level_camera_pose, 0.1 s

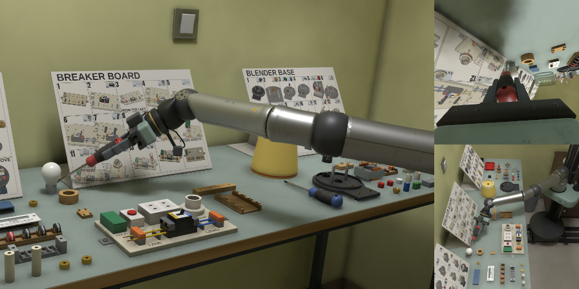R -229 400 1291, -82 56 -13, 16 0 -99, 33. Camera 500, 2 27 96, 100 -9 0
R443600573418556487516500401033

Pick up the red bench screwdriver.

R442601572418556487516500401000
